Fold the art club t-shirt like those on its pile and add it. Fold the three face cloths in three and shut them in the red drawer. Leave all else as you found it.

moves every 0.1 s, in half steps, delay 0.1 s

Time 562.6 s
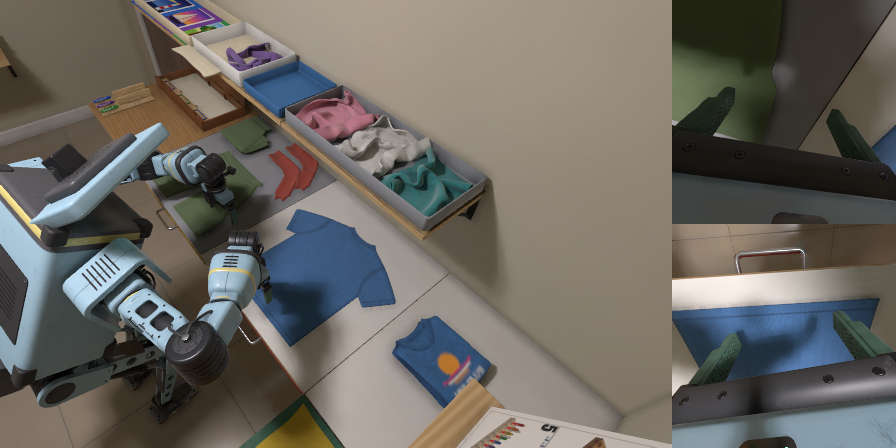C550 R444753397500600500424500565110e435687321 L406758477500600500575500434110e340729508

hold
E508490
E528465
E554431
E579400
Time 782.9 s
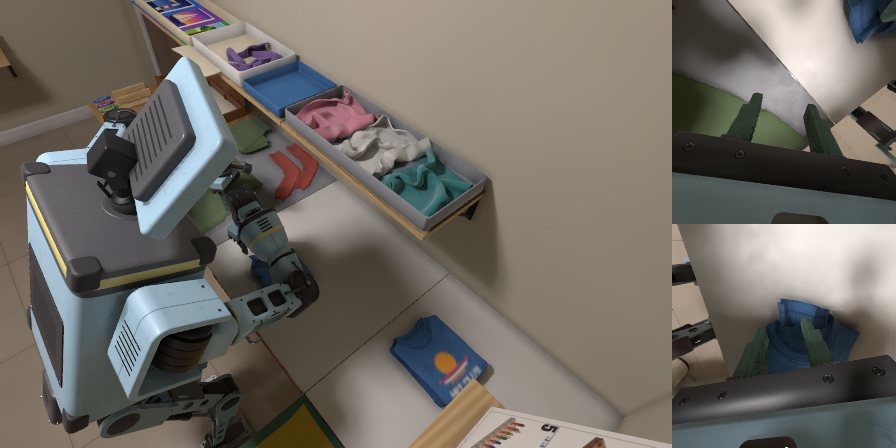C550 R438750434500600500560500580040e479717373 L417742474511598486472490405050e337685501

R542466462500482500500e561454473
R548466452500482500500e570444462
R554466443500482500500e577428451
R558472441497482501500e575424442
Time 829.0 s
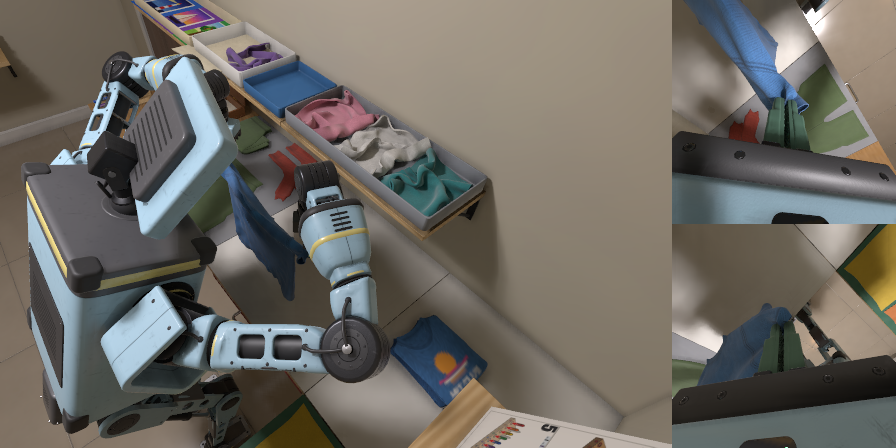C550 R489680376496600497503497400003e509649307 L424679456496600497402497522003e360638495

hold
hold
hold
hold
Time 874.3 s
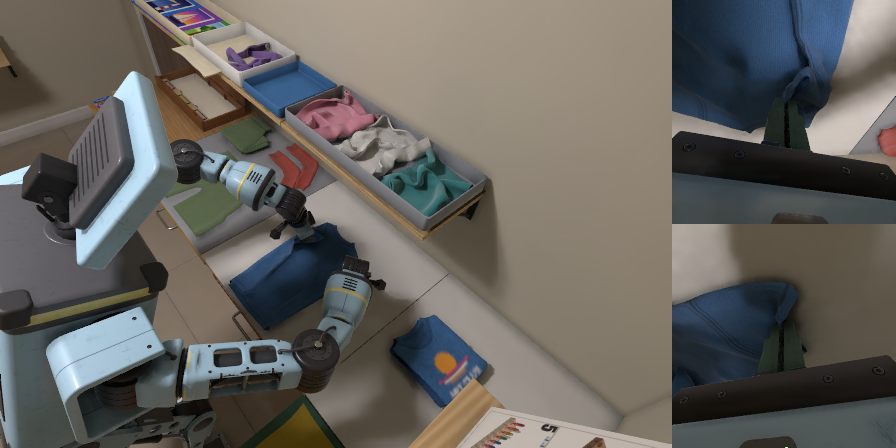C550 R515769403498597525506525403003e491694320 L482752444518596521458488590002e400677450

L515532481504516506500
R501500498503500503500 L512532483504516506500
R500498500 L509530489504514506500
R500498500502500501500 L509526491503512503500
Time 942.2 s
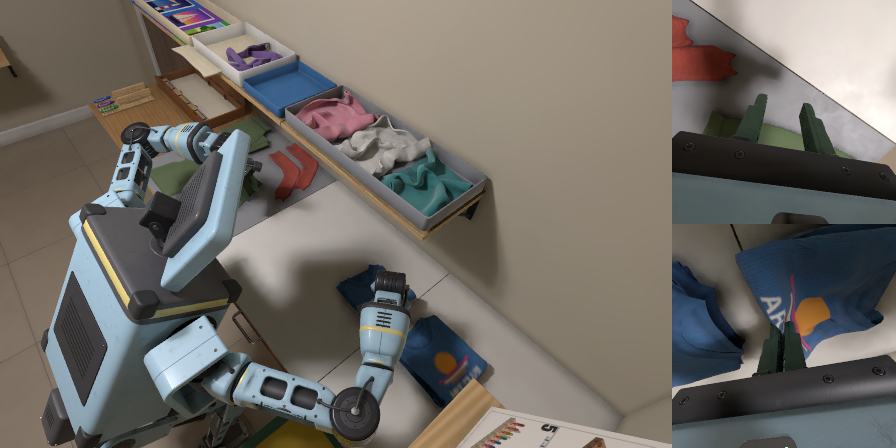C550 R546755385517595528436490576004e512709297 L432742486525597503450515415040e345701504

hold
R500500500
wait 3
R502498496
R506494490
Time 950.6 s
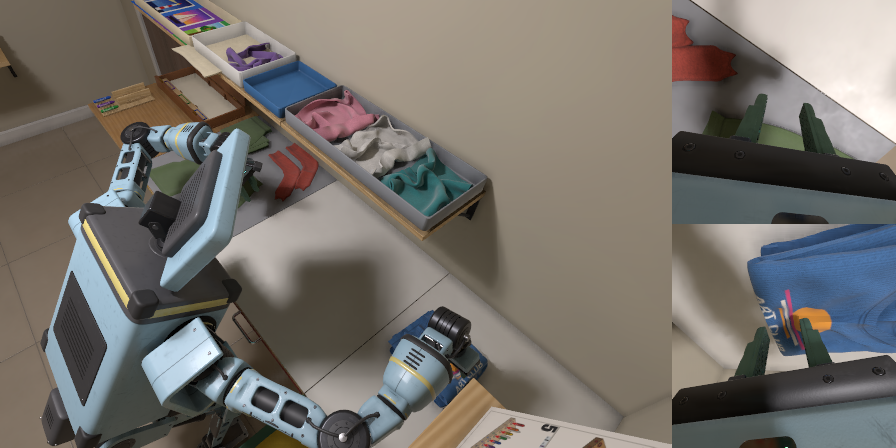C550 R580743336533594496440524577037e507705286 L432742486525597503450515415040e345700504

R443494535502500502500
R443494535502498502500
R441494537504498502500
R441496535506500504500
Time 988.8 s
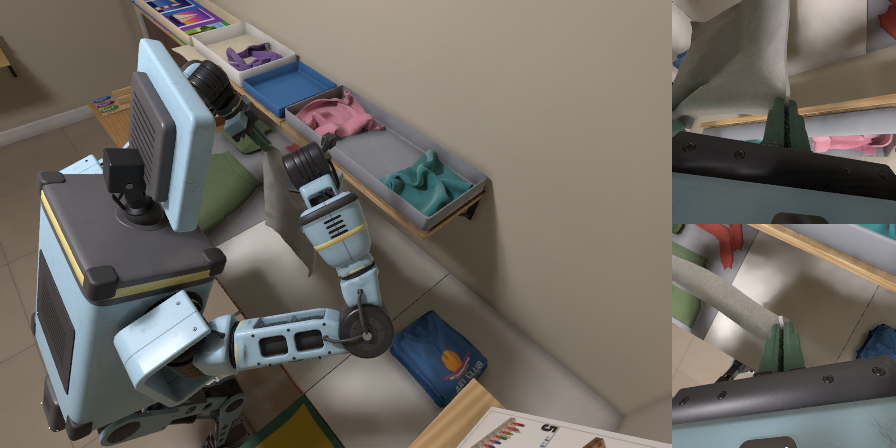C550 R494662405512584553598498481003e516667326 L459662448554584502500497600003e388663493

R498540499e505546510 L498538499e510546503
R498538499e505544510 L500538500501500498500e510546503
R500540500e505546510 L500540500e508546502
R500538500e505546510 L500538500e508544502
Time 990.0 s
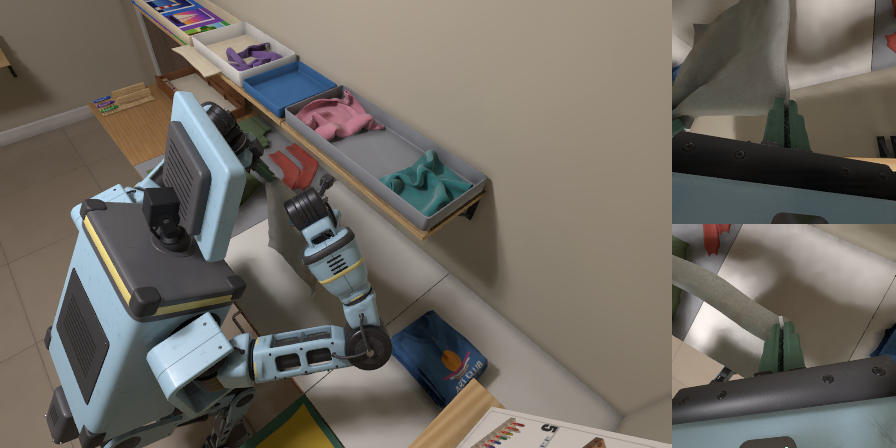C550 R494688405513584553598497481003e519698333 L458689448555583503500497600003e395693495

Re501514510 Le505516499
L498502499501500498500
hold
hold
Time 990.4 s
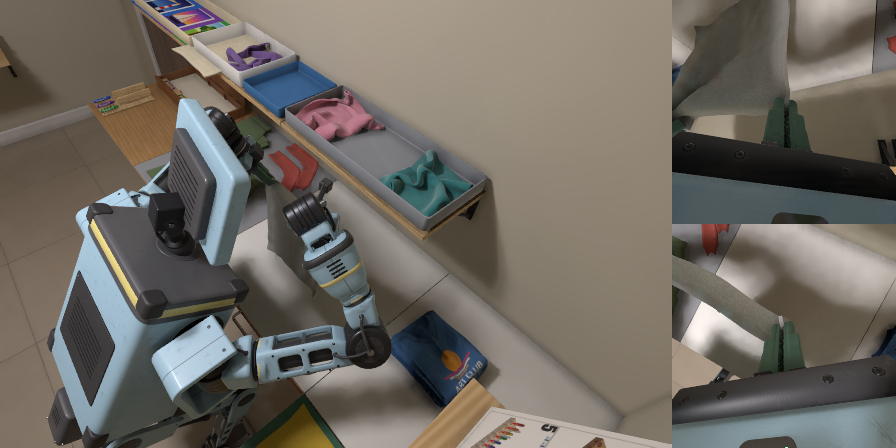C550 R493690405513583554598497481003e520701335 L458691448556583503500496600003e397697495

hold
R500502500
E501506
E504525
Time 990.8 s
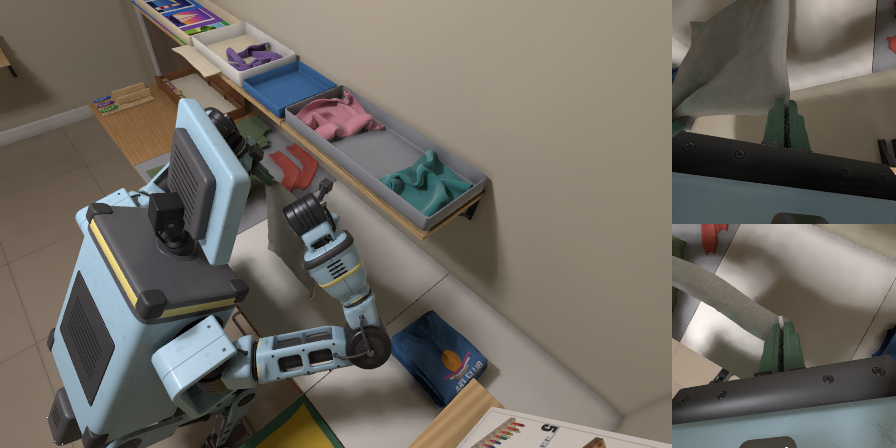C550 R493691405513583554598497481003e520701335 L458691448556583503500496600003e396697495

E507547
E508557
E506546
hold
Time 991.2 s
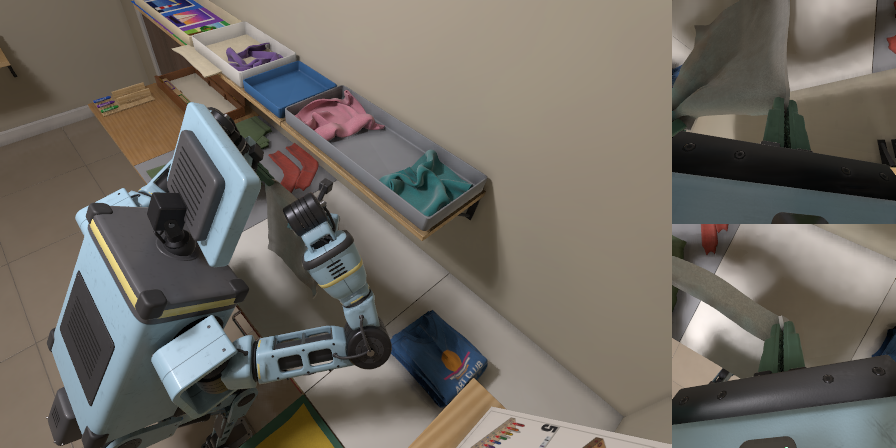C550 R493691405513583554598497481003e520701335 L458691448556583503500496600003e396697495

hold
hold
hold
hold
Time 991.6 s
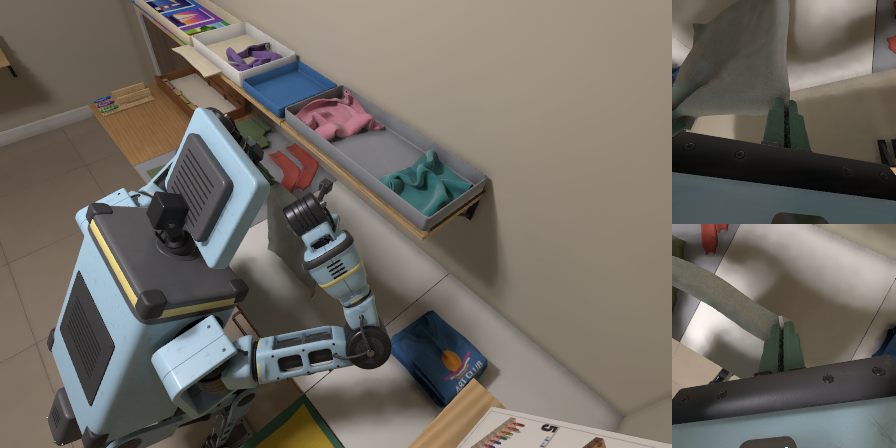C550 R493691405513583554598497481003e520701335 L458691448556583503500496600003e396697495

hold
hold
hold
R503504502e501498491 L503504502e496498502
R505510503e502496487 L508510505e488500504
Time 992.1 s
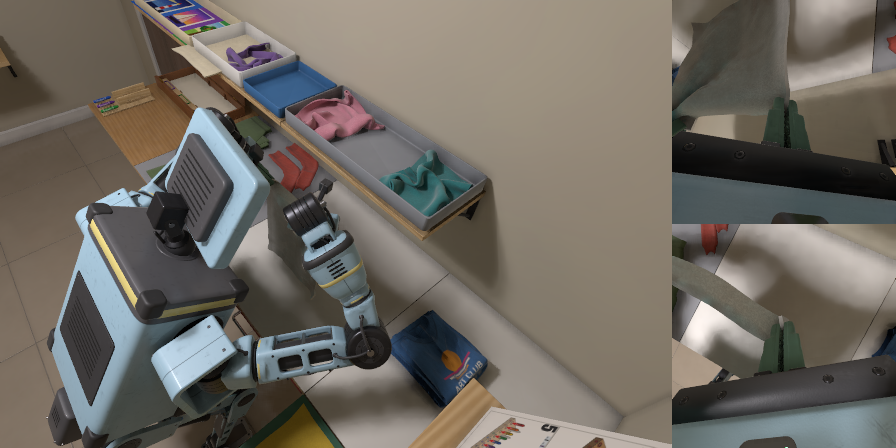C550 R493691405513583554598497481003e520701335 L458691448556583503500496600003e396697495

R508514505e502500482 L510514507e487498506
R509518508e502502482 L512516508e484498506
R511522509e501498477 L514520511499498502500e481496511
R513526509502502501500e501500472 L515524514e476498508
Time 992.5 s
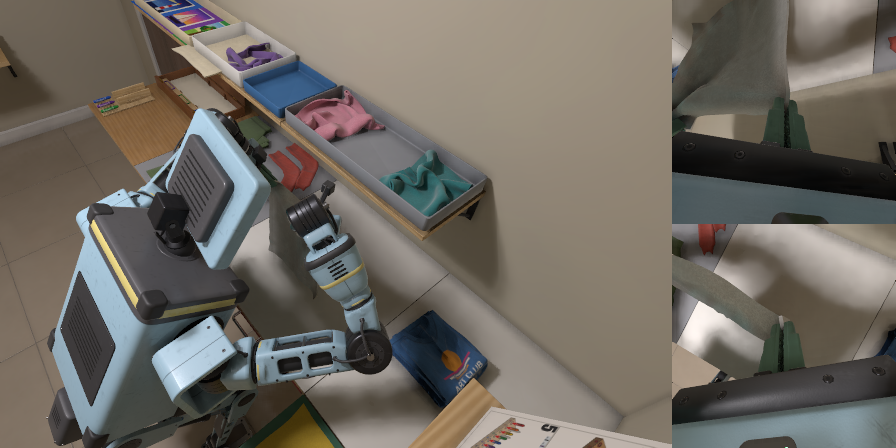C550 R495694406513583554598497480003e520701331 L460694449556583503500496600003e394697496

R517526511e502500468 L517526514498498499500e473494509
R516530515e501500472 L517528514499498497500e475496510
R518532516504502501500e501512479 L518532516501498496500e481508511
R518534516506502499500e502522487 L518534516499498494500e488524511
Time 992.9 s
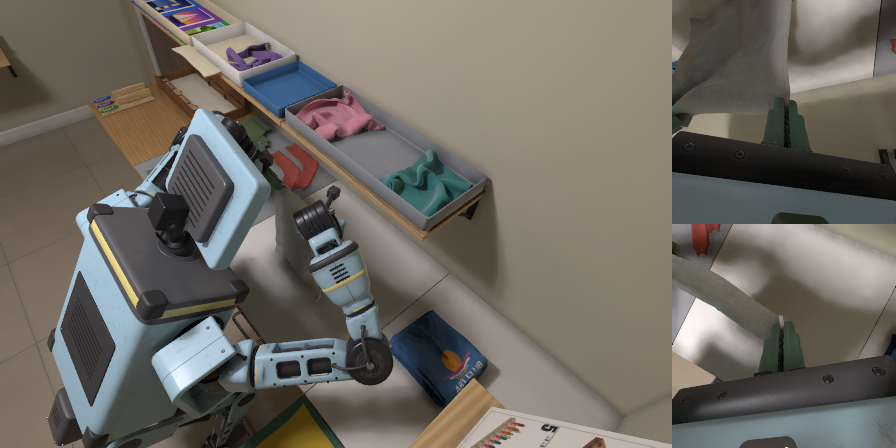C550 R498700409514583554598497479003e520701325 L464700452556583503498497600003e389696498

R520536518506502499500 L518536516499498494500
R520532518506502499500 L518536516502498494500
R521534516506502499500 L521536516502498494500
R521534516506502499500 L521534516502498494500
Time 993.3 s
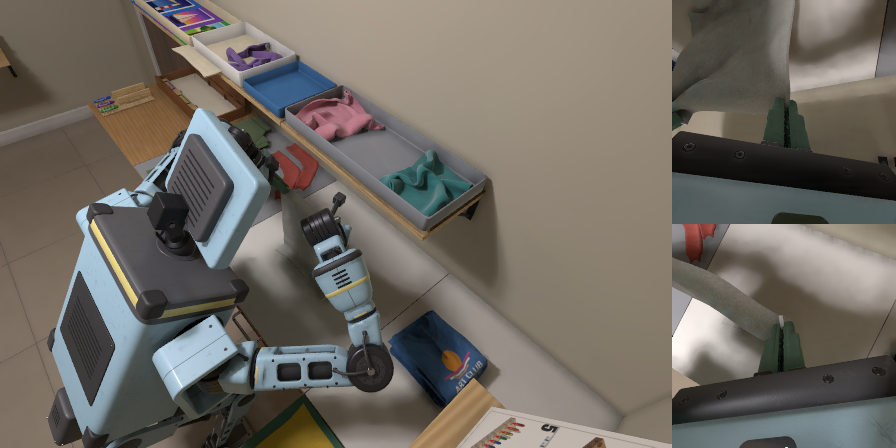C550 R502707413515581557597497478003e521706323 L468707456559581504497497600003e387701500

R521536516506502499500 L519534515499498494500
R518536516506502499500 L517536514499498494500
R518536516506502499500 L516538515501498496500
R517536514506502499500 L516538515501498496500
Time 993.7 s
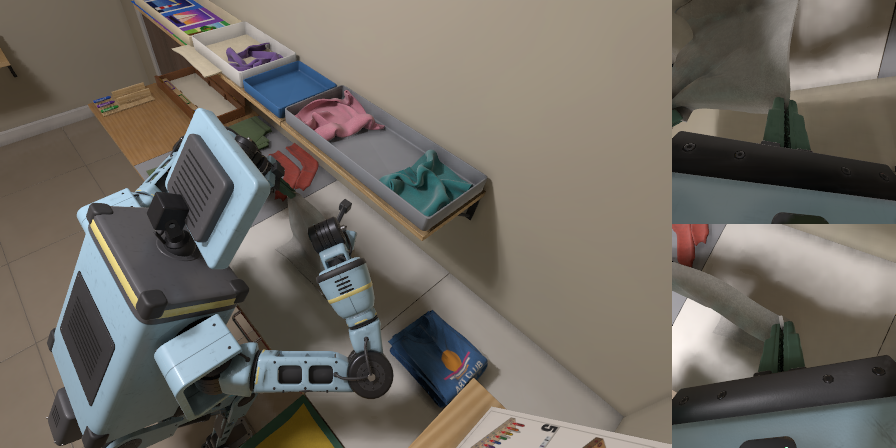C550 R507715416517578560597498476003e521712321 L472715459562578505495497600003e385707501

R517538514504502501500 L516538515499498494500
R517540514504502501500 L517538514498498496500
R517540514504502501500 L517536514498498496500
R516538515504502501500 L517536514499498494500
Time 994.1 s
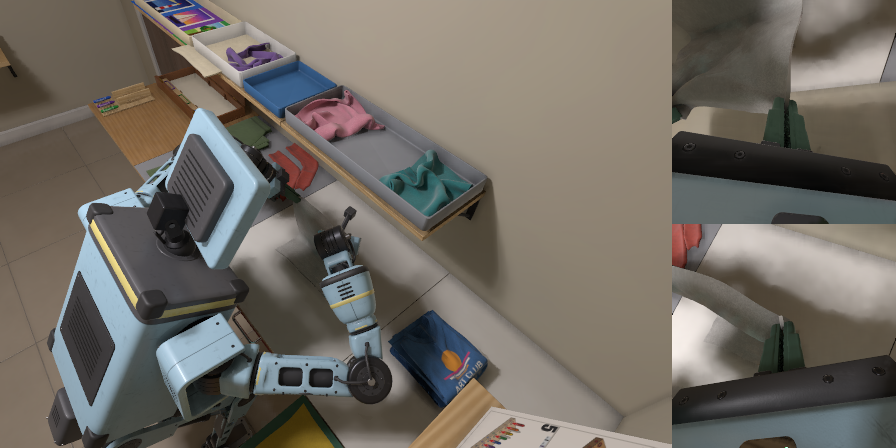C550 R510723419518576563597498475003e521718320 L476723462564576506494498600003e384713501

R518538516504504501500 L516538515501498496500
R518536516504504501500 L517536514501498496500
R519534515504502501500 L519534515498496496500
R520534513 L519534515
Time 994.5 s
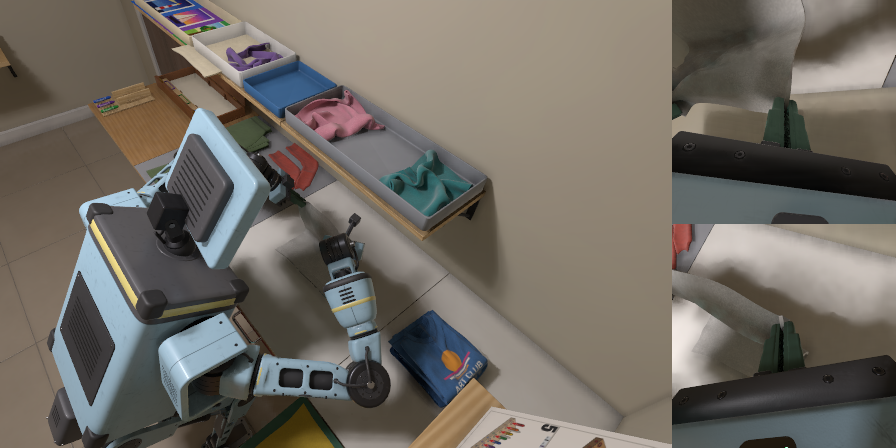C550 R514731423519574564596499472003e520723319 L479731465567574507492498600003e383718501

R522532514502502501500 L521532516498498499500
R521532516 L521532516
R521532519501502503500 L521532519497500501500
R522532517 L523532520
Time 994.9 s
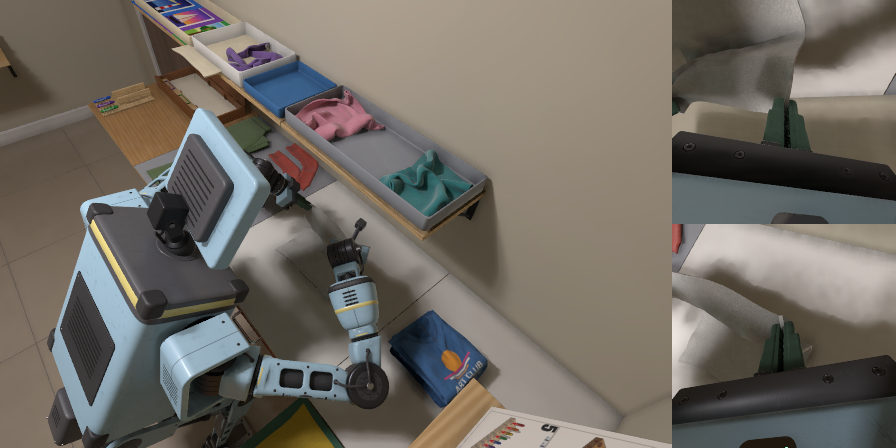C550 R519738426519573565596500472003e519727319 L484738468567574507490500600003e383723501

R524532518499500502500 L524532522497498501500
R526532519499500502500 L525532521497498501500
R525530521499502504500 L523532520
R525528521 L523530520497498501500
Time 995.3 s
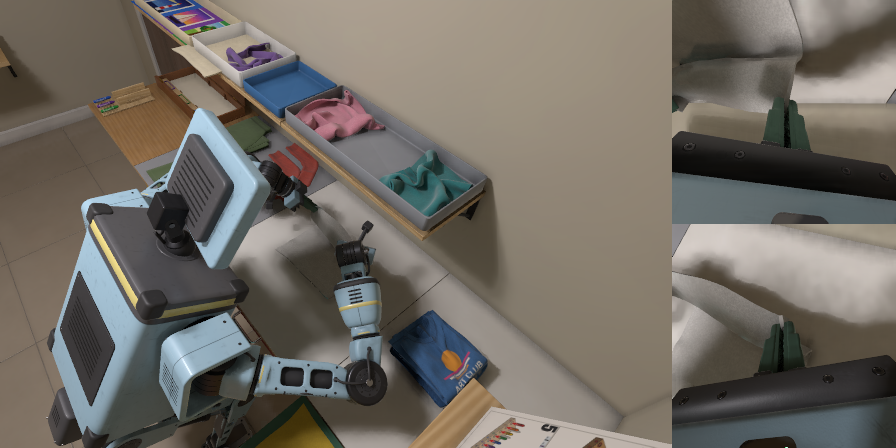C550 R524746430518574565596502471003e519730321 L489745473567574506490502599003e384726500

R525526521499502502500 L525526521496498502500
R525526521498502503500 L525526521496498502500
R526526522498502506500 L526526522496498502500
R524524522498502506500 L526526522495498504500
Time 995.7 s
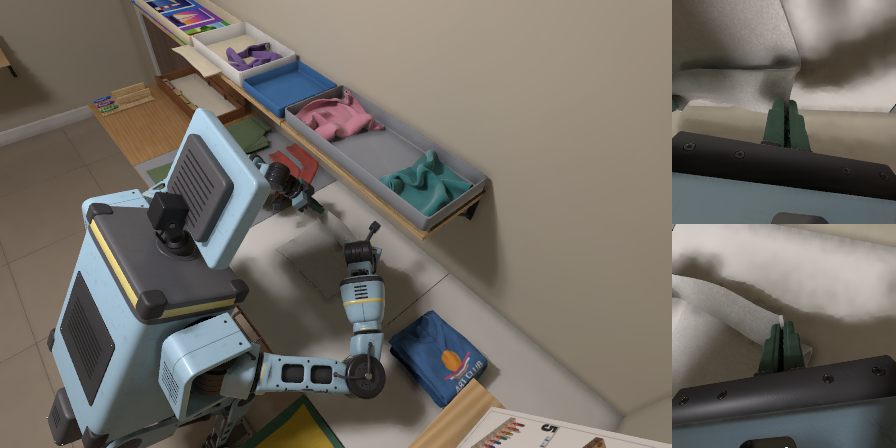C550 R530752435517575564595504470003e518732326 L494751478566575505489504599003e387728498

R525522521498504506500 L526522522493498503500
R526520519498504506500 L526520519494496501500
R524518518498502506500 L524518518496496502500
R520516518499502504500 L522516517496498502500
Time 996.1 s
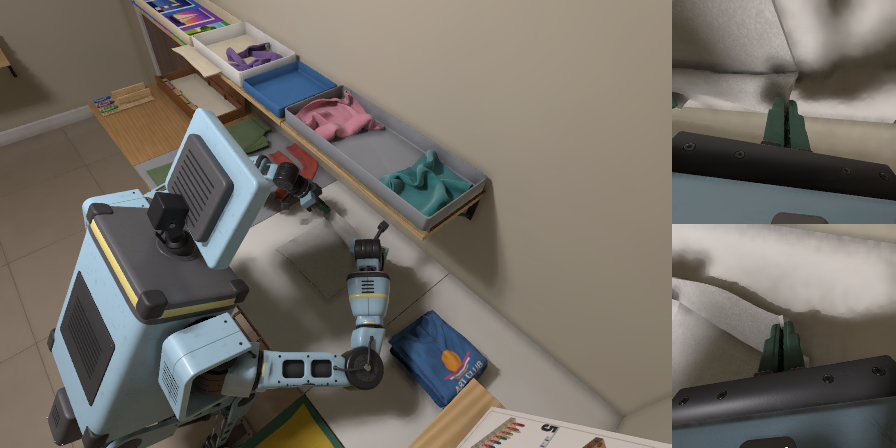C550 R535757439515577562594508468003e518733331 L500757482564577502487508599003e391730496

R517514514498502503500 L518512516496498502500
R516512513498502503500 L513512513
R514508511 L512508510497500501500
R511508509501502503500 L509506508497498501500
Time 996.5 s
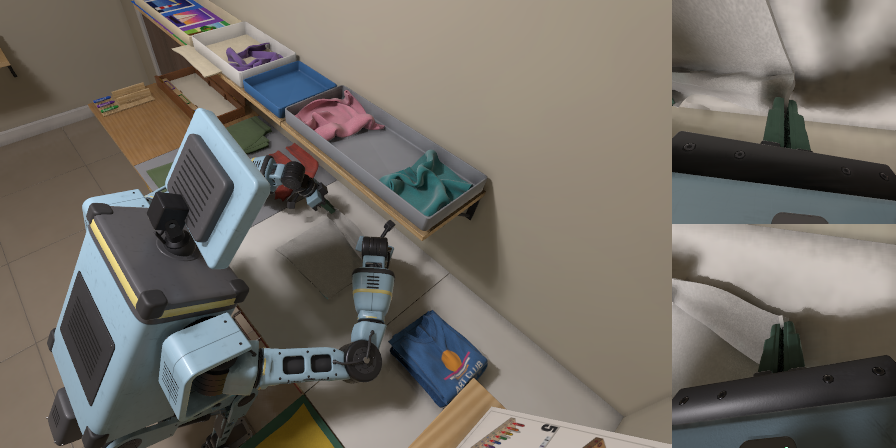C550 R539760443513578561594510467003e517734335 L504760486562578501485510598003e394731494

L506502506
hold
hold
hold
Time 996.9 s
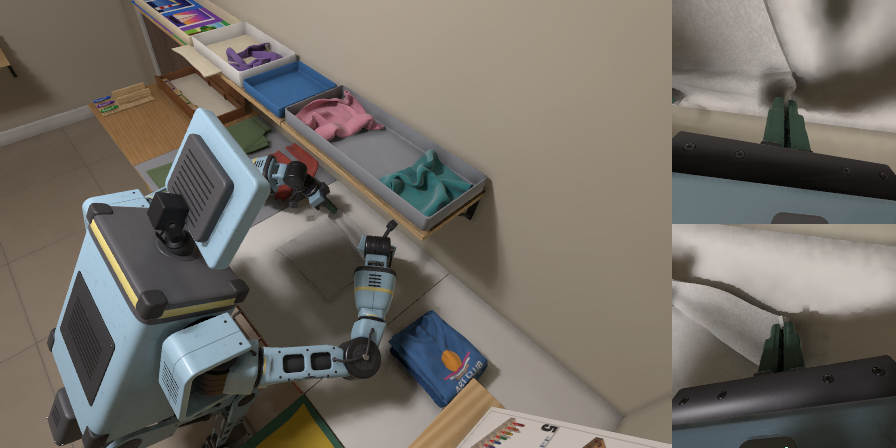C550 R540761444513578561593511466003e517734337 L506761487562578501484511598003e396731494

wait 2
R500498500
R500494500 L497494498
R499486497501502498500 L496486495
R496478495 L494478494501500498500
R494474494501502498500e507484490 L491476492502500497500
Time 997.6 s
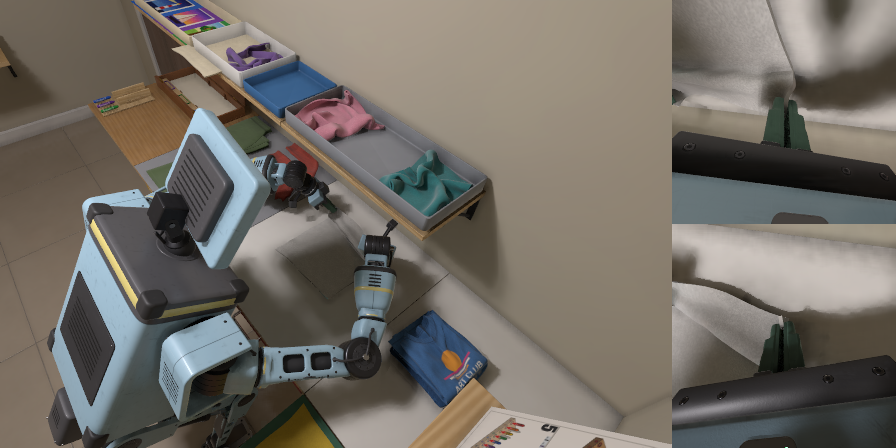C550 R540759444513578561593511466003e517733336 L505759486562578501484511598003e395730494

R491474492504500498500 L488476490502500497500e486486510
R487476487504500498500 L484478487505500496500
R485480483503500495500 L484478485506500494500
R480484482503500492500 L480484482506502494500
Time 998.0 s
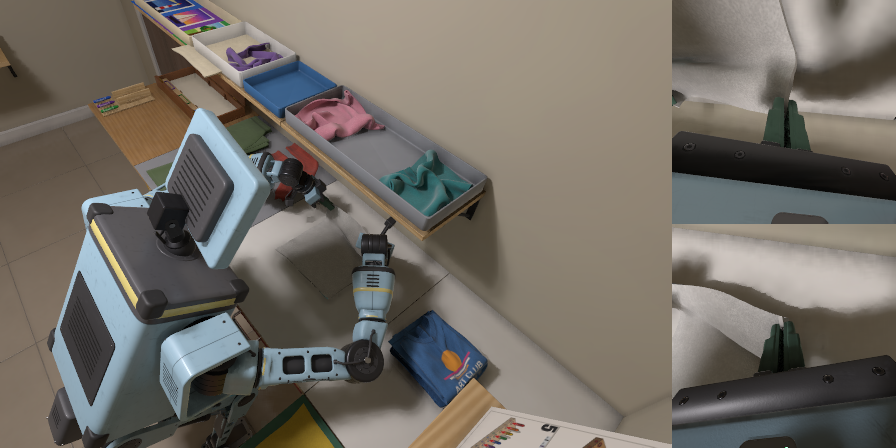C550 R538754442515576563593510465003e518731333 L503754484564576503485509598003e393728496

R477486480505500492500 L477484480506502494500
R474486478505498492500 L474486478506502494500
R475490476504498493500 L473490480508500495500
R474492478503498492500 L473494480508500495500
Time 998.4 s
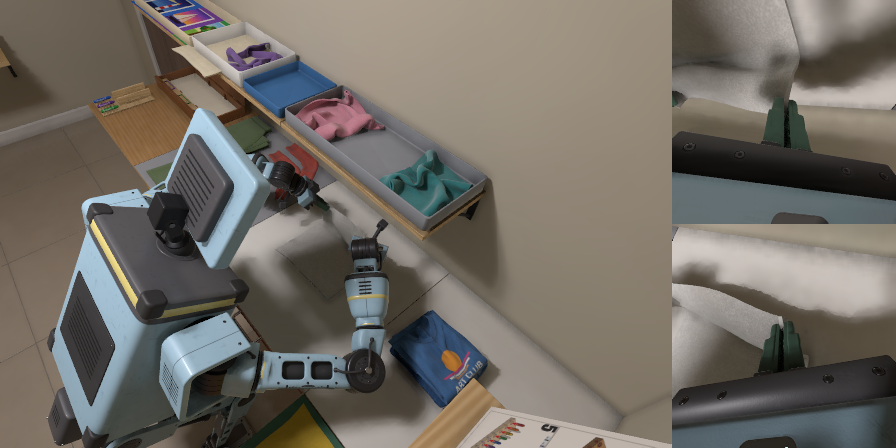C550 R534751437520573565594505466003e518731327 L498750480568573506486505599003e388728498

R475498479503498492500 L475498479506502494500
R476502478504498493500 L475502479506504494500
R476508478504498493500 L474508478506504494500
R476510478504498491500 L474512478506502494500
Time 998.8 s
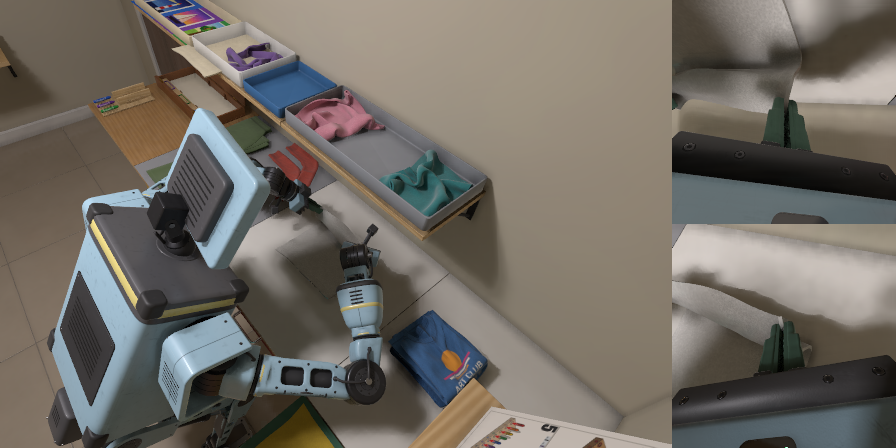C550 R528750433523570568595501468003e518732321 L492750475571570509487500599003e383729499

R475514479504496491500 L475514479508502495500
R479516481504496493500 L477516480508504495500
R480520482504498493500 L480518482506504494500
R480520482503498492500 L481520485506502494500
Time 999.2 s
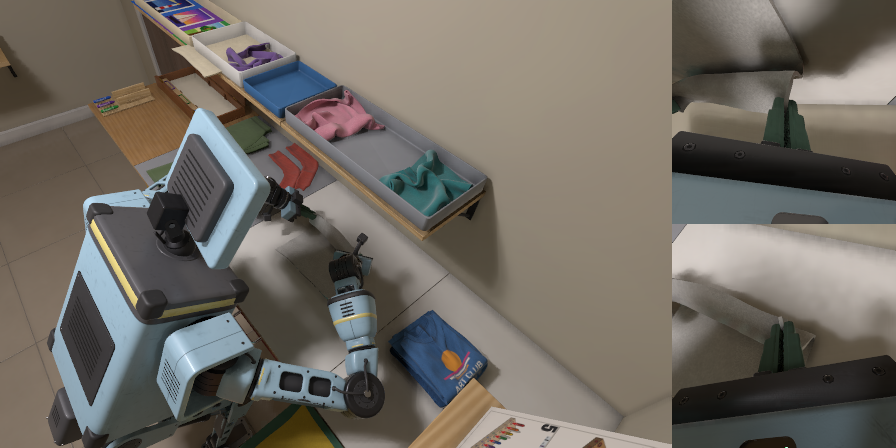C550 R523753428525566570595496470003e517734314 L486752471574567511490495599003e379732500

R481522485503498492500 L483520486508502495500
R484524487503496492500 L484524487508502495500
R488526490503496492500 L488524490505502496500
R489524491503498495500 L488524492505502496500
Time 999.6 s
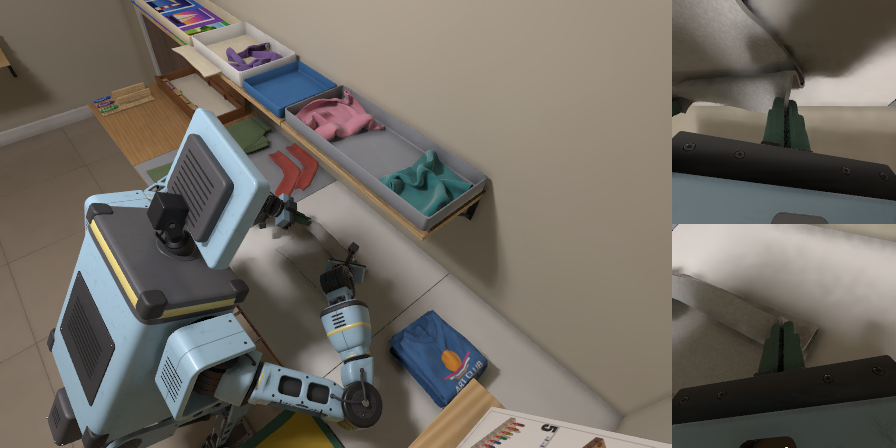C550 R519757425527563573595491471003e515737310 L483757468577563513491491599003e375735500

R490520493502498497500 L493520496504502498500
R493516496501498496500 L495516497504502498500
L498508499
hold
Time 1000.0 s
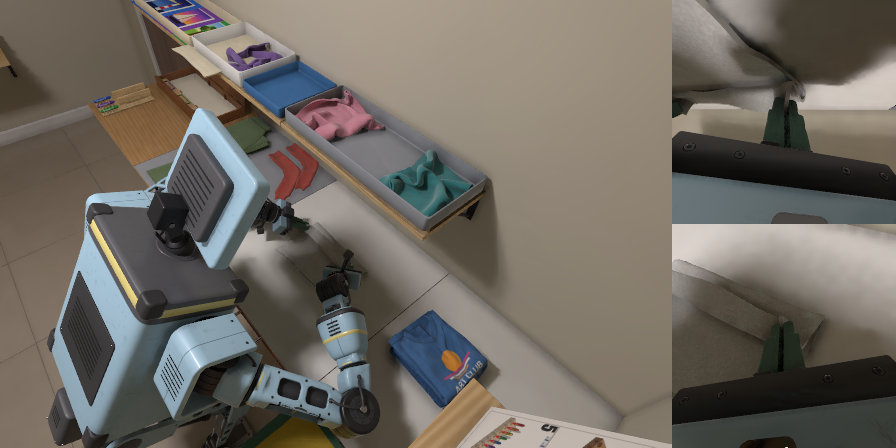C550 R517762423528561574596488473003e514739307 L481761466578561514492488599003e373738499

L500500500
hold
L500498500
R503490502 L503490502
R507478504 L508480505
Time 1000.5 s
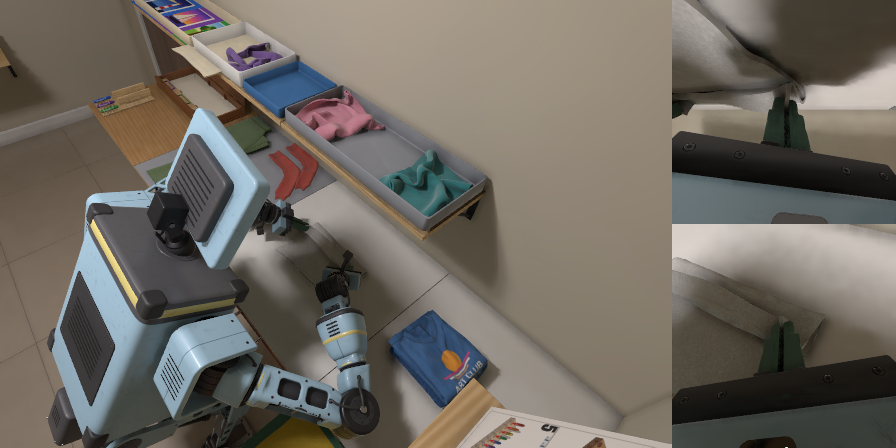C550 R517762423529561574596488473003e514739307 L481761466578561514492488599003e373738499

R512468508 L512468510
R517462514499498497500 L516460515502502501500
R521462516 L520460518
R523466515499498497500 L521466519503502499500
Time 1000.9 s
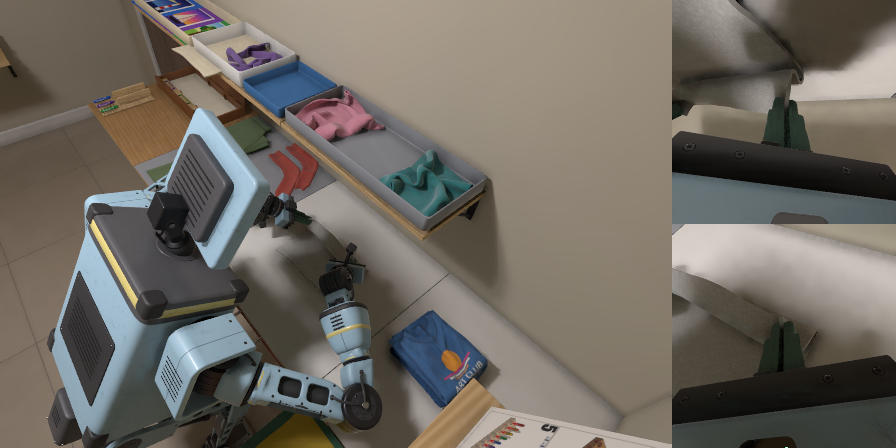C550 R520755426528561574596487474003e515736309 L484754469578561513493487599003e375734500

R525474516 L522474521
R524484518499498497500 L522484521503502499500
R527492520501498496500 L525492524503502499500
R530498520500498493500 L528500523506502499500
